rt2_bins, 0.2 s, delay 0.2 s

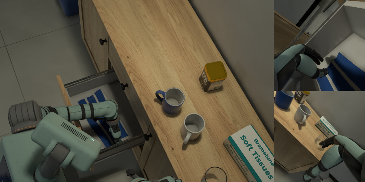R 469 -162 951, 0 0 -100, 100 0 0, 81, tips 13 -10 103, 18 89 104, 3 90 105. L 467 222 409, 0 11 -99, -10 99 11, 22, tips 13 -22 104, 18 -57 105, 4 -57 105. Camera 208 -305 2200, 23 36 -90, 91 -40 8

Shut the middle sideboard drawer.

0 128 128 128 128 128 128 0 128 128 128 128 128 128 128 128 128 119 160 137 133 129 120 185 128 128 128 128 128 128 128 128 128
